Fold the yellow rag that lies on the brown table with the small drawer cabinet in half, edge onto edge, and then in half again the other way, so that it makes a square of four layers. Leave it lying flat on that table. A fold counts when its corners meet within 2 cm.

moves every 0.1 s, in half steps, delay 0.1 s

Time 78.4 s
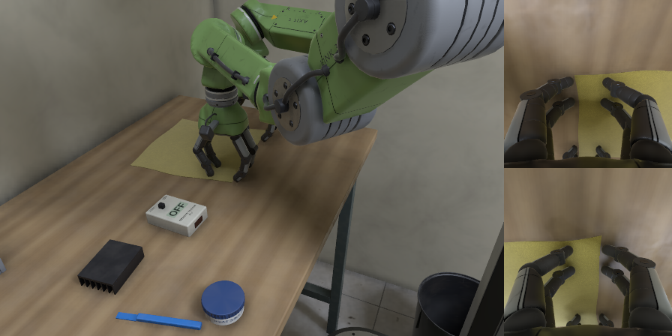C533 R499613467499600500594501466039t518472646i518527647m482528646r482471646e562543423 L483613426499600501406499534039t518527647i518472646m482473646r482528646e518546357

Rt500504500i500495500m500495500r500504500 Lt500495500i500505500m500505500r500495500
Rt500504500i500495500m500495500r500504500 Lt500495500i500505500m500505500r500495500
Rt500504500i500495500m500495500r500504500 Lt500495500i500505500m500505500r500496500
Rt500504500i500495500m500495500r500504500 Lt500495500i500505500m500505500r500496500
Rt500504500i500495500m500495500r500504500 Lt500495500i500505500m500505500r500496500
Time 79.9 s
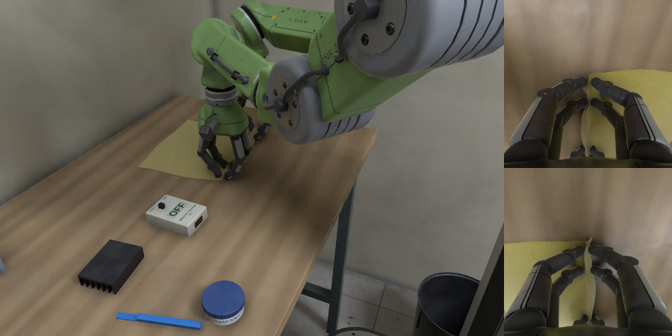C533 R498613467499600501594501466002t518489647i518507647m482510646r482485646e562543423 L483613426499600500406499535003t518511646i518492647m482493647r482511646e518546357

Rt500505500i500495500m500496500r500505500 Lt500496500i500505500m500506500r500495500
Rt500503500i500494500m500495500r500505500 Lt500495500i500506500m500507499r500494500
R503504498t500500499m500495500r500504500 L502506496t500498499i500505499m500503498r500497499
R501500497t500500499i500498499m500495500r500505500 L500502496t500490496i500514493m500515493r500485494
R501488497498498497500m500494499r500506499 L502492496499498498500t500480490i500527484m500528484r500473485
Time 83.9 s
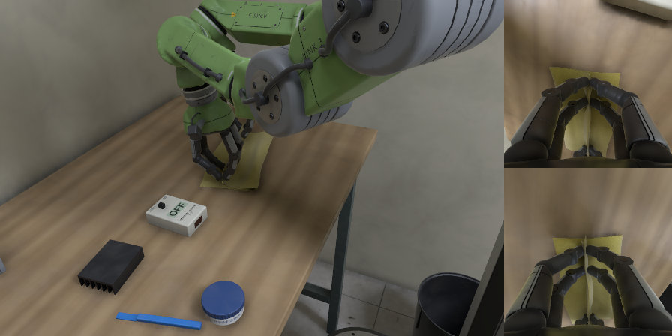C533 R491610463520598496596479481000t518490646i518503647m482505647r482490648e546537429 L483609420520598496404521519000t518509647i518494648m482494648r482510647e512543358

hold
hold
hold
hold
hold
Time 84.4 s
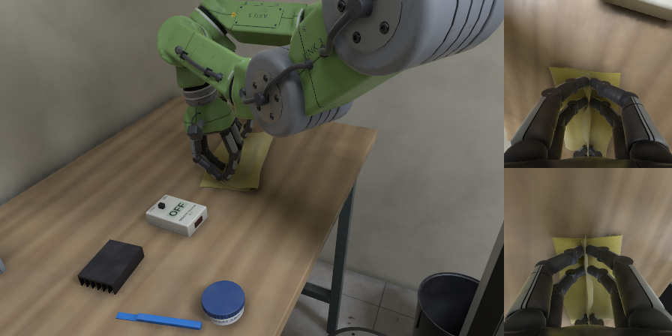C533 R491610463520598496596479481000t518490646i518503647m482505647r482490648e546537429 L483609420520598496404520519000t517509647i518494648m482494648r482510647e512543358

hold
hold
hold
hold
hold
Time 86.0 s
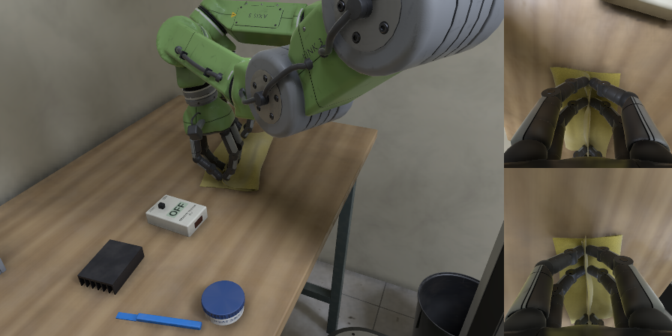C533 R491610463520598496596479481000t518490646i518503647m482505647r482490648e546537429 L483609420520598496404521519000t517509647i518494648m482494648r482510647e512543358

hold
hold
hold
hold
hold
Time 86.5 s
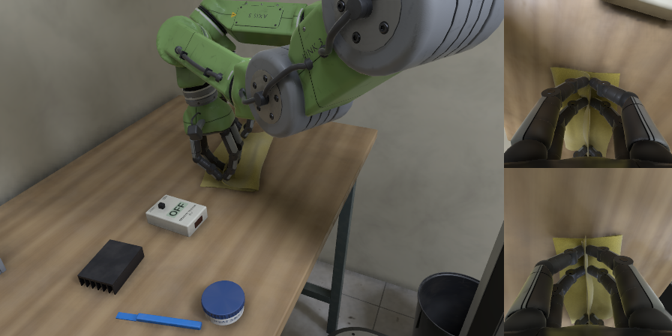C533 R491610463520598496596479481000t518490646i518503647m482505647r482490648e546537429 L483609420520598496404521519000t517509647i518494648m482494648r482510647e512543358

hold
hold
hold
hold
hold
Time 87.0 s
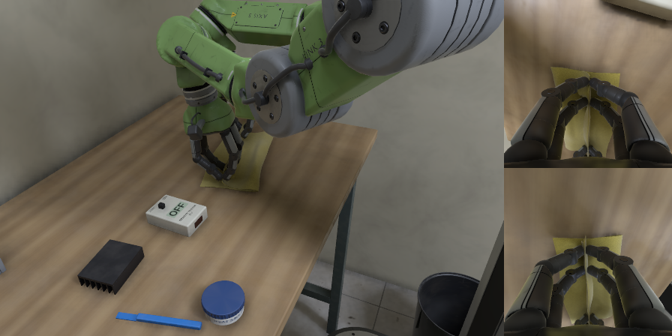C533 R491610463520598496596479481000t518490646i518503647m482505647r482490648e546537429 L483609420520598496404521519000t517509647i518494648m482494648r482510647e512543358

hold
hold
hold
hold
hold
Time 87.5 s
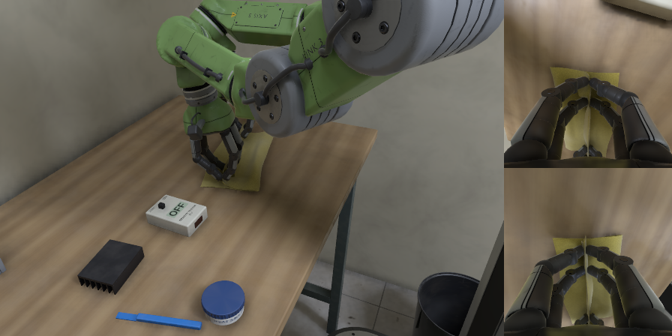C533 R491610463520598496596479481000t518490646i518503647m482505647r482490648e546537429 L483609420520598496404521519000t517509647i518494648m482494648r482510647e512543358

hold
hold
hold
hold
hold
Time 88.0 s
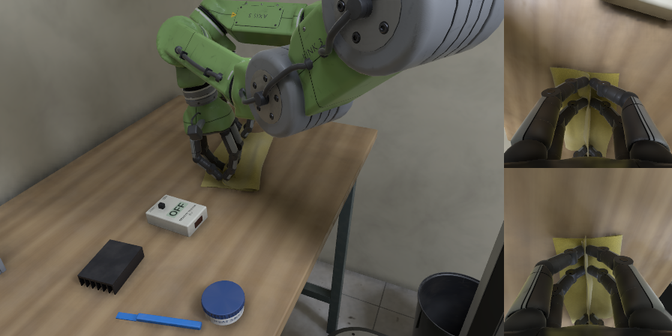C533 R491610463520598496596479481000t518490646i518503647m482505647r482490648e546537429 L483609420520598496404520519000t517509647i518494648m482494648r482510647e512543358

hold
hold
hold
hold
hold
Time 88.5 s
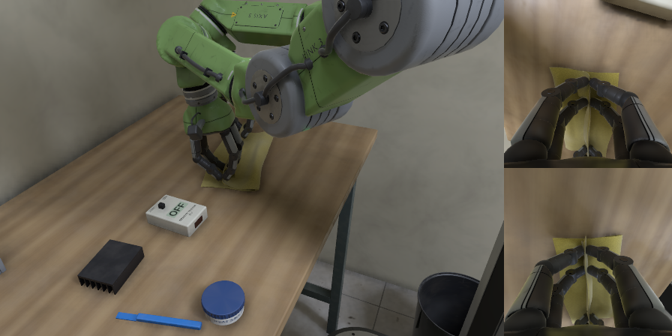C533 R491610463520598496596479481000t518490646i518503647m482505647r482490648e546537429 L483609420520598496404520519000t517509647i518494648m482494648r482510647e512543358

hold
hold
hold
hold
hold
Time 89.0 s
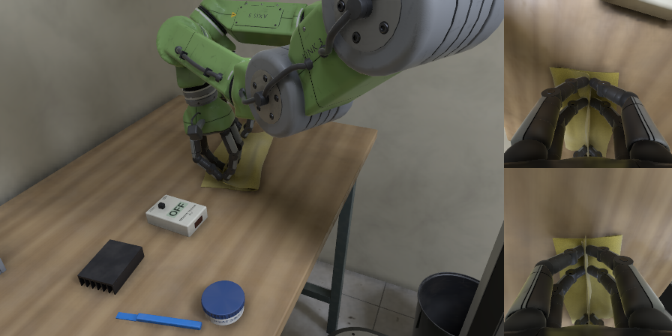C533 R491610463520598496596479481000t518490646i518503647m482505647r482490648e546537429 L483609420520598496404521519000t517509647i518494648m482494648r482510647e512543358

hold
hold
hold
hold
hold
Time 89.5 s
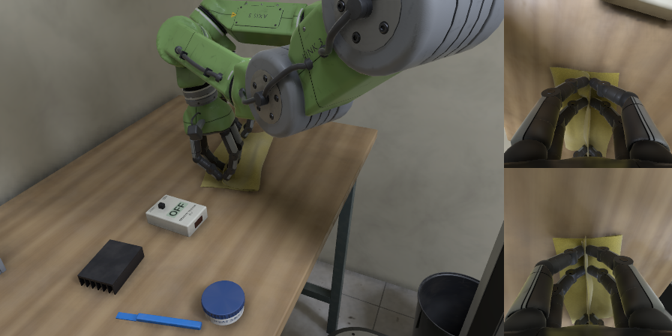C533 R491610463520598496596479481000t518490646i518503647m482505647r482490648e546537429 L483609420520598496404521519000t517509647i518494648m482494648r482510647e512543358

hold
hold
hold
hold
hold
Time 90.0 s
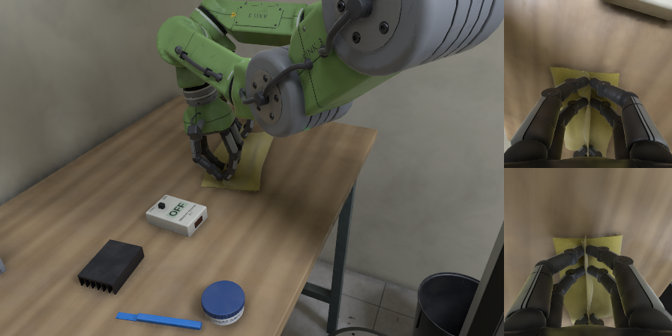C533 R491610463520598496596479481000t518490646i518503647m482505647r482490648e546537429 L483609420520598496404521519000t517509647i518493648m482494648r482510647e512543358

hold
hold
hold
hold
hold
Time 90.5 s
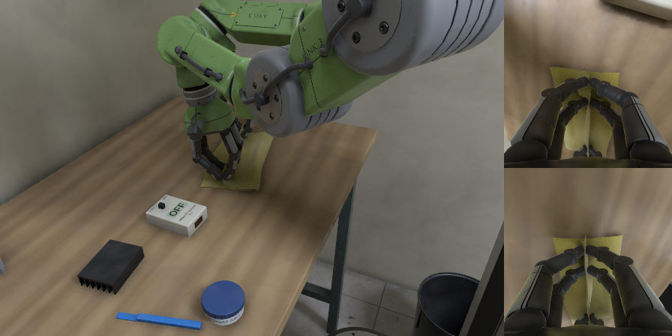C533 R491610463520598496596479481000t518490646i518503647m482505647r482490648e546537429 L483609420520598496404520519000t517509647i518493648m482494648r482510647e512543358

hold
hold
hold
hold
hold
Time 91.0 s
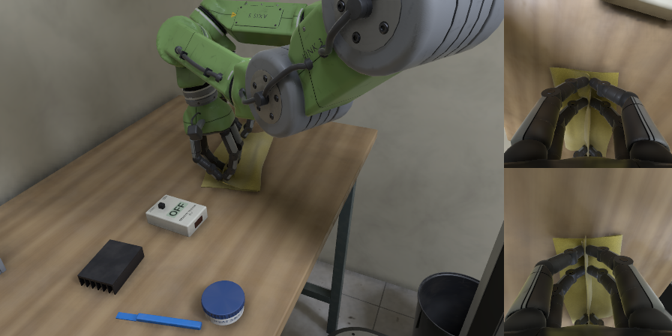C533 R491610463520598496596479481000t518490646i518503647m482505647r482490648e546537429 L483609420520598496404521519000t517509647i518493648m482494648r482510647e512543358

hold
R502498499
hold
hold
hold
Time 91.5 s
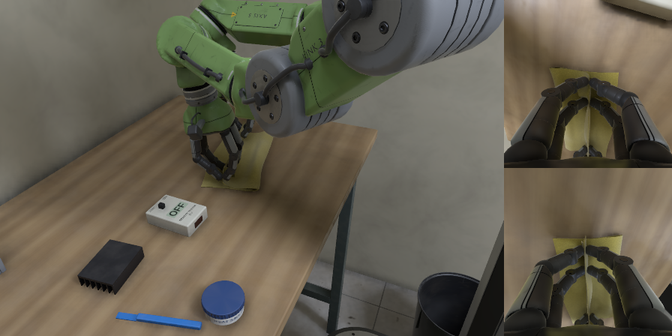C533 R491609463520598496596479481000t518490646i518503647m482505647r482490648e546537430 L483609420520598496404521519000t517509647i518493648m482494648r482510647e512543358

hold
hold
hold
hold
hold
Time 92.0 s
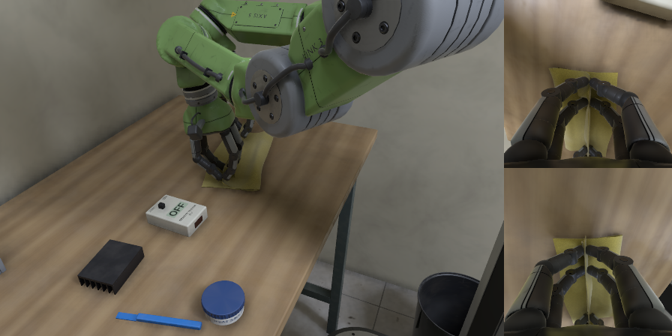C533 R491609463520598496596479481000t518490646i518503647m482505647r482490648e546537429 L483609420520598496404521519000t517509647i518493648m482494648r482510647e512543358

hold
hold
hold
hold
hold
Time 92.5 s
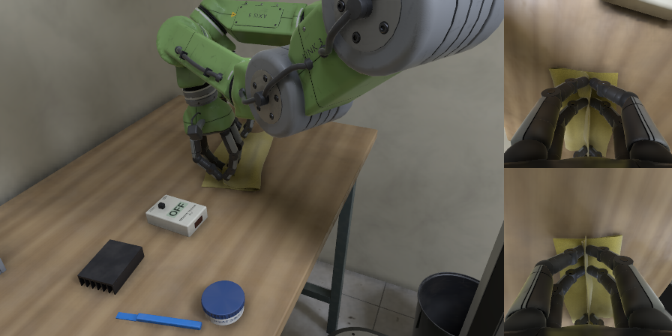C533 R491609463520598496596479481000t518490646i518503647m482505647r482490648e546537429 L483609420520598496404521519000t517509647i518493648m482494648r482510647e512543358

hold
hold
hold
hold
hold
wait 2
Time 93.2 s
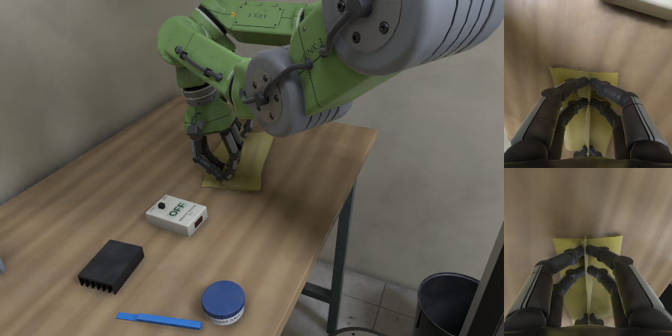C533 R491609463520598496596479481000t518490646i518503647m482505647r482490648e546537429 L483609420520598496404521519000t517509647i518493648m482494648r482510647e512543358

hold
hold
hold
hold
hold
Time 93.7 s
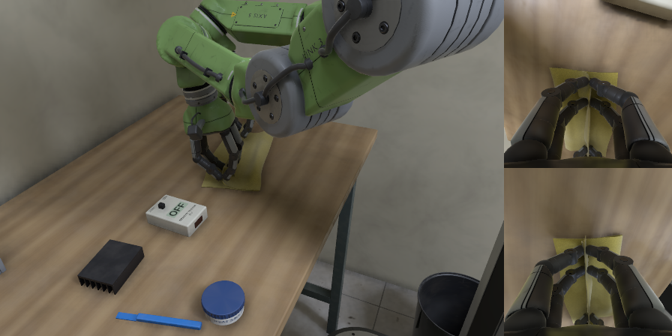C533 R491609463520598496596479481000t518490646i518503647m482505647r482490648e546537429 L483609420520598496404521519000t517509647i518493648m482494648r482510647e512543358

hold
hold
hold
hold
Le494470506
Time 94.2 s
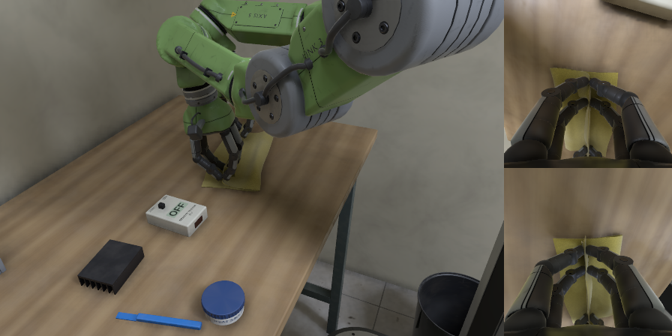C533 R491609463520598496596479481000t518490646i518503647m482505647r482490648e546537429 L483609420520598496404521519000t517509647i518493648m482494648r482510647e512543358

Le495462508
Le495462508
hold
hold
hold
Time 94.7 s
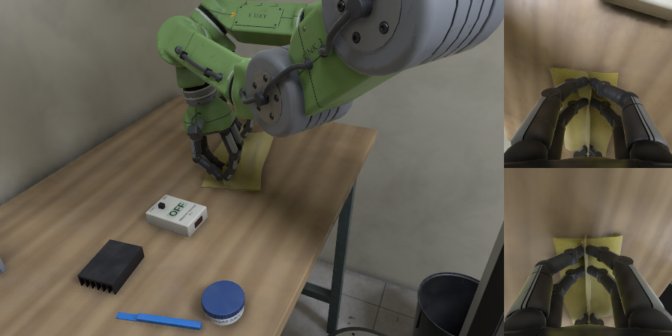C533 R491609463520598496596479481000t518490646i518503647m482505647r482490648e546537429 L483609420520598496404521519000t517509647i518493648m482494648r482510647e512543358

hold
hold
R499502498t500518490i500473482m500471482r500530482 L499502498t501480488i500530480m500530480r500470482
Rt500501497i500496494m500495494r500508493 L499504498t501498496i500507493m500507493r500491494
R497502499t500483500i500522500m500520499r500484499 L497502499t501518499i500482498m500481499r500516499
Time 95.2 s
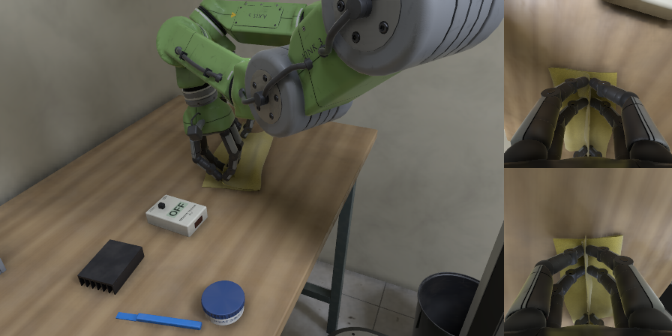C533 R491610463521598496596479481000t518489646i518504646m482505647r482490647e546538430 L482610420520598496404520519000t518509646i518493647m482494647r482509647e512543358

R491498501t500478501i500529501m500528500r500477500 L493500500t501523501i500474500m500473500r500524500
R481498503500500504500t500479501i500529502m500529501r500476501 L479498501499500503500t500523501i500473501m500472501r500525501
R469496503501500509500t500491500i500515500m500515500r500487500 L469498503501500509500t500510500i500486500m500486500r500513500
R458496506501500513500t500498500i500505500m500504500r500496500 L459496507504500514500i500495500r500504500
R455494508504500517500 L455496508504500517500
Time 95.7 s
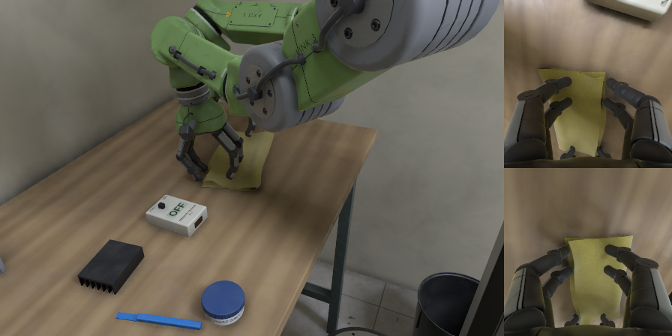C533 R485610465515599496597484481051t518466646i518533647m482534646r482467647e543537431 L476610422515599497403515520051t518534646i518467646m482467646r482533646e510542360

R457496507505500518500 L457496507504500517500
R461500506504500517500 L461500506504500517500
R470506505504500517500 L469506503503500515500
R481512503504500514500 L478510502504500514500
R491508501 L491508501
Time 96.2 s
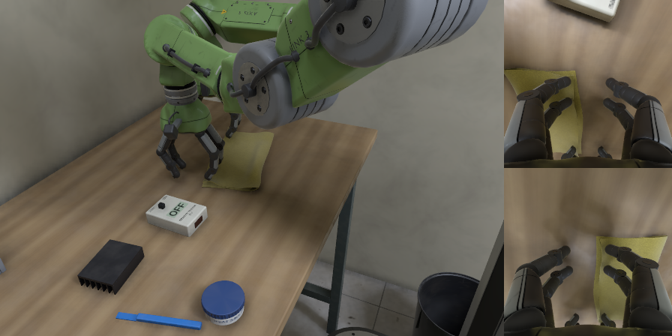C533 R475611467502600500598498480051t518467646i518533647m482533646r482467647e542539431 L466611424502600500402502520051t518534646i518467647m482467646r482533647e509542360

R497498499500500504500 L499500498500500504500
R501478497 L501478497
R503460498499502503500 L502458499501502502500
R503452498498512504500 L506446506498520501500
R506454498496524505500 L509442513497538502500
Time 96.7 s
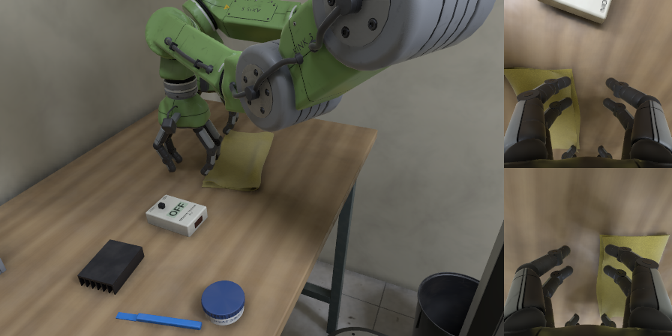C533 R474605467498600499597501477051t518467646i518533647m482533646r482467647e544538431 L466605424499600500403499525051t518534646i518467647m482467646r482533647e510542360

R512454500494532506500 L512442523495550503500
R516452499493536507500 L516440532495556503500
R519452500491538508500 L518440539494558502500
R519452500491540508500 L520440542494560502500
R521452499491540508500 L522442545495562503500
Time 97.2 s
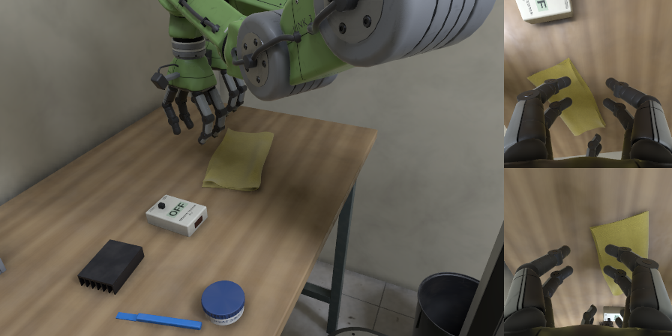C533 R478593467490599495585506447051t518467646i518533647m482533646r482467647e550538430 L470589433496600496427500568051t518534646i518467647m482467646r482533647e510534368

R523452499491538508500 L523444547495562503500
R528452499491538508500 L523444547497560502500
R528452499493538507500 L524444549497560502500
R529454498493540507500 L524446549495562503500
R529456498491538508500 L525448550495560503500
